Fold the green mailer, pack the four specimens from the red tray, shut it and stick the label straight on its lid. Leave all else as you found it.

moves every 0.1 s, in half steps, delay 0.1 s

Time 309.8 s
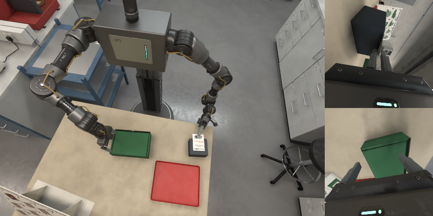C563 R425758320517598493509506599109e370656354 L566774335455501411500400498012e601714416

hold
L500500500500500500497
hold
L500500500500500500497
hold
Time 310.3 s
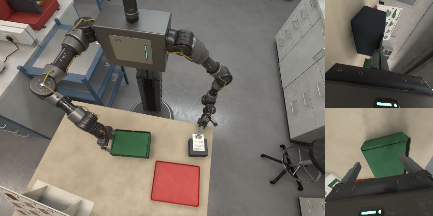C563 R425758320517598493509506599109e370656354 L566774335455501411500400498000e601714416

hold
hold
L500496504
L501490508
L501482512
L500474516
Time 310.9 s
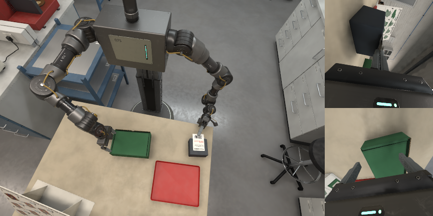C563 R425759320517598493509506599109e370656354 L566773335455501411500400498000e602713416

L496466517
L488458516
L474454515
L463454512
L471468509
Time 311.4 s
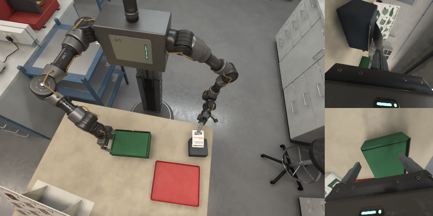C563 R425758320517598493509506599109e370656354 L564765339455502411500400498000e608705416

hold
hold
hold
hold
L458496499
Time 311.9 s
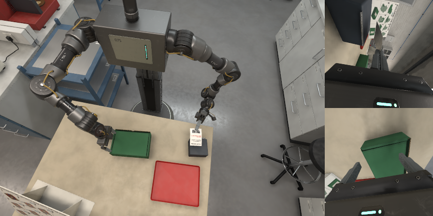C563 R425758320517598493509506599109e370656354 L560761340455502411500400498000e610702416

L415492500502502500500
L389488499
L391486495502502500500
L392492493504502500500
L394496490
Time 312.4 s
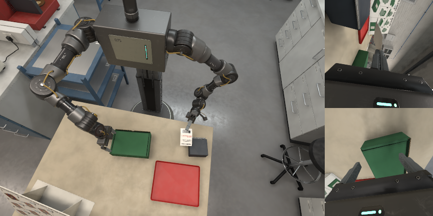C563 R425758320517598493509506599109e370656354 L541759339454502411500400497000e606707415

L396498490504502500500e460546483
L394498492e455546481
L394500490502502500500
L394504488504502500500
L396502486504504500500
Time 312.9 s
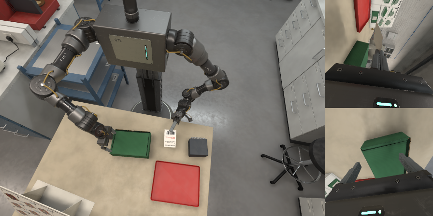C563 R425758320517598493509506599109e370656354 L515758337453505412500400494000e595719411

L396502488
L396500488502502500500
L396500488504502500500
L396500490
L394500492502502500500e415540482
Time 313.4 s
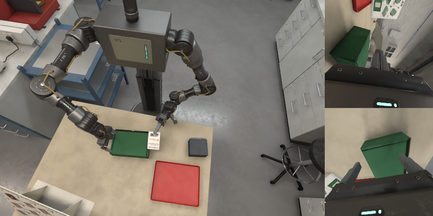C563 R425758320517598493509506599109e370656354 L489759333452507413500400492000e578732408

L393502494502502500500
L395504494
L399508498
L405510501502500500500
L422514503
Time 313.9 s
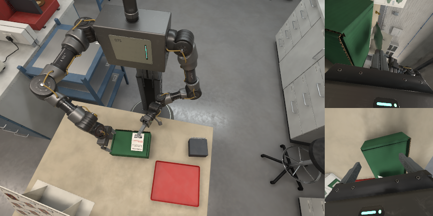C563 R425758320517598493509506599109e370656354 L462760331451508413500400491000e555741405

L438514501
L454514501502502500500
L466512500
L480508500
L492502501
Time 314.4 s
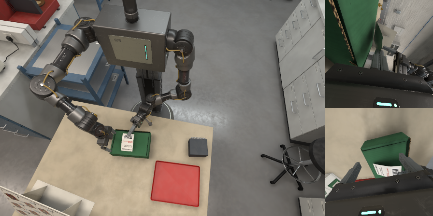C563 R425758320517598493509506599109e370656354 L447763331450509414499401490000e540743406

hold
hold
hold
R507504493502500502460 L500502500500498500500
R517508488504500504460 L500504500
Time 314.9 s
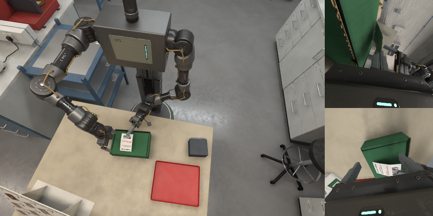C563 R425758320517598493509506599109e370656354 L446763331450509414499401489000e539743406

R520510486505500505460 L500508502502498500500
R521508488505498505460 L502514502504498500500
R519508488502498504460 L503518506506498499500
R517508490502500504460 L501520506506500499500
R513508488502500504460 L499518508506500499500e500498498
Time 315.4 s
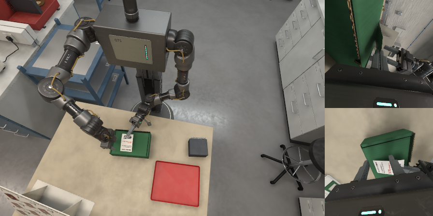C563 R429761317513599497508502600049e379658352 L446766332452512413499401487000e538744407

R513506490502498504466 L499516506506500499500
R513506490 L500514504
R513506492502500502500 L500512502504500500500
R505504495502500502500
hold
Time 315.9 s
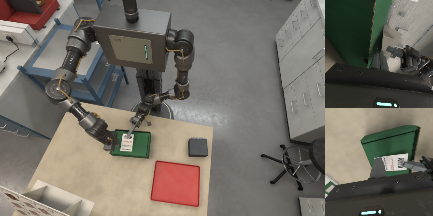C563 R432762314511599499508501600000e386660350 L446770333452515414499401483000e538744407

hold
R532516496501500508500 L500500500
R564532495502500516500
R572540496502500516500
R556540497499500512500
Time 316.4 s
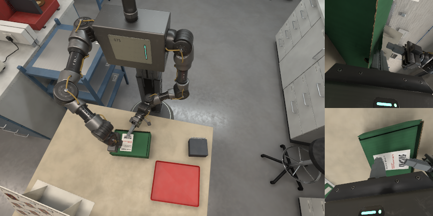C563 R438766313506600500507500600000e397663349 L446770333452516414499402482000e538744407

R528534499499500508500
R506528501
R496520500
R498514500
R500512500
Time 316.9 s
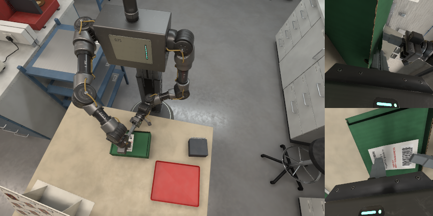C563 R445773313500600500507500600000e410669351 L446770333452516414499402482000e538744407

hold
hold
L500500500500502500514
L500498500500502500508
hold
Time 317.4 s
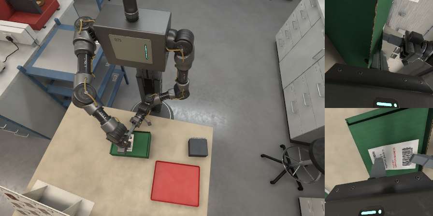C563 R445773313500600500507500600000e410670351 L446770333452516414499402483000e538744407

L500500502500500500500
L503502506500500500497
L505500511
L512498521
L520496530
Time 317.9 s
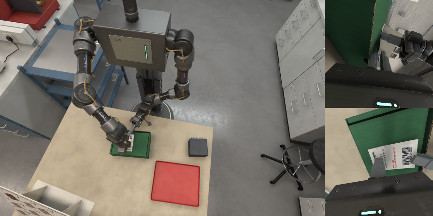C563 R445773313500600500507500600000e410669351 L446770334452515414499401483010e538744407

L525494537
L529492545
L540490550
L544486547500500500503
L532490531500500500503
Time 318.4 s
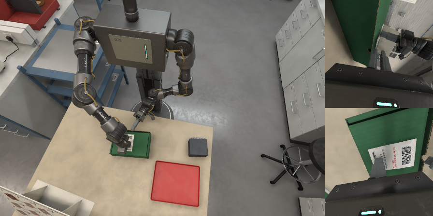C563 R445773313500600500507500600000e410670351 L453768344452516414499402483010e546743415

L513496511500500500497
hold
hold
hold
hold
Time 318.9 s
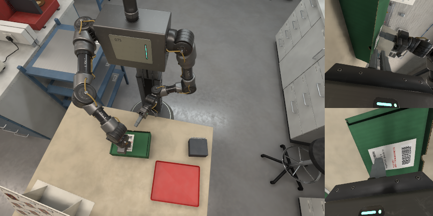C563 R445773313500600500507500600000e410670351 L457766349452516414499402483008e551743418

hold
L500500498500500500503
L500502496500500500503
L500502496500500500503
L500502496500500500503
L500500496500500500497
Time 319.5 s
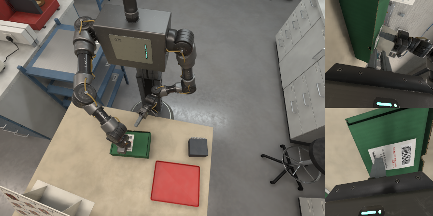C563 R445773313500600500507500600000e410670351 L457767349452516414499401483012e550743417

hold
hold
hold
hold
R500504504
R501494510
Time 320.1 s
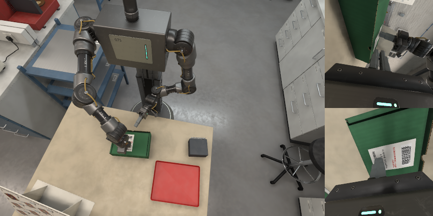C563 R445773313500600500507500600000e410670351 L457766348452515414499401483006e550743417

R501486524
R500482536
R503490542
R503504540
R503514526
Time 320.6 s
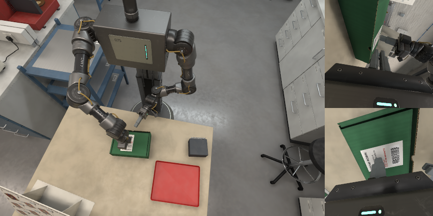C563 R445771320500600500507500600000e405667350 L457766348452516414499401483006e551743417

R501520512
R500518504
R500514502
hold
hold
